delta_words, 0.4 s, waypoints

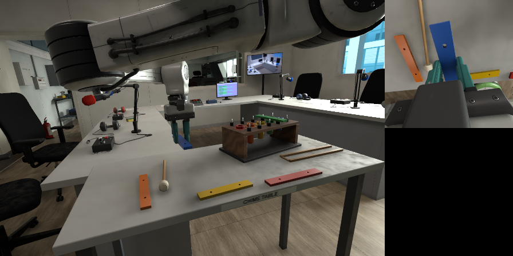R -52 199 629, 0 100 0, 94 0 34, 29. Base. Camera 340, -2 25 97, 100 6 0

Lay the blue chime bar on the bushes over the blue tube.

R right 134 up 27 away 76 ccw 2 close 29 B500500500
